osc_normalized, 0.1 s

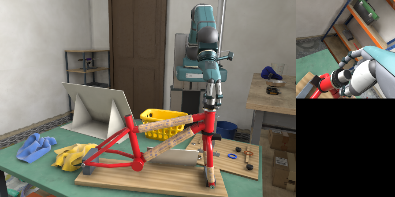R 794 -47 1047, 0 0 -100, 100 -9 0, 23, tips 0 20 124, 31 72 124, 6 45 71. Base. Camera 1470 -212 1234, -97 -6 -26, -6 100 2

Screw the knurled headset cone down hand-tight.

[0.000, 0.000, 0.000, 0.000, 0.000, 0.000, 0.38, 0.031, -0.003, 0.000, -0.028, 0.005, 0.000, 0.000, 0.000, 0.000, 0.000, 0.000, 0.000]
